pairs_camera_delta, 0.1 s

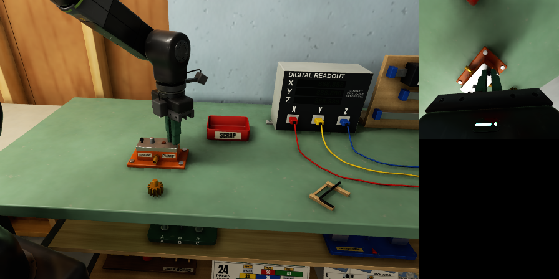R -93 -3 710, -2 87 50, 68 38 -63, 9. Camera 415, 2 -87 -49

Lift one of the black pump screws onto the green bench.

position x=+0 y=+0 z=+0 rotation rx=+0.0 ry=-3.1 rz=-1.7 grip=-3
